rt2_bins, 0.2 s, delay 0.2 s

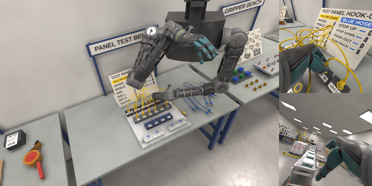R 439 58 738, 47 60 -65, 63 28 72, 96, tips 15 -12 123, 21 106 124, 4 106 125, -13 107 122. L 31 -230 83, -61 -10 -78, -17 99 1, 2, tips 14 -34 125, 16 -58 126, 7 -45 63, -10 -43 56. Base. Camera 1067 -33 1109, -70 -24 -68, -25 97 -9

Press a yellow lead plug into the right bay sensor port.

0 128 128 128 128 128 128 0 128 128 128 128 128 128 128 128 128 128 128 128 128 127 128 130 127 128 255 128 128 128 128 128 128 128 128 128 128 128 128 128 128 128
